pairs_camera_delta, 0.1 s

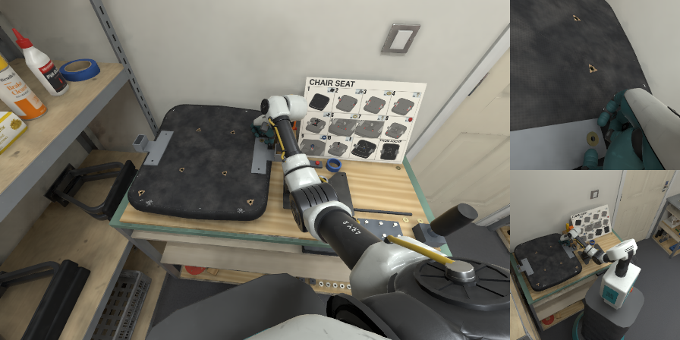R 28 -113 838, 0 63 78, -70 -55 44, 19, tips 17 24 107, 17 72 107, 7 44 73, -10 40 63, -21 39 58. Base. Head -20 50. Camera 677, 0 -63 -78

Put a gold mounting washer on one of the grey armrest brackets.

position x=+0 y=+0 z=+0 grip=-6 thumb thumb_x=+0 thumb_y=+4 thumb_z=-2 index index_x=+1 index_y=-6 index_z=-1 middle middle_x=+0 middle_y=+0 middle_z=-3 ring ring_x=+0 ring_y=+1 ring_z=-2 little little_x=+0 little_y=+1 little_z=-2 | base forward=+0 left=+0 turn_left=+0.0
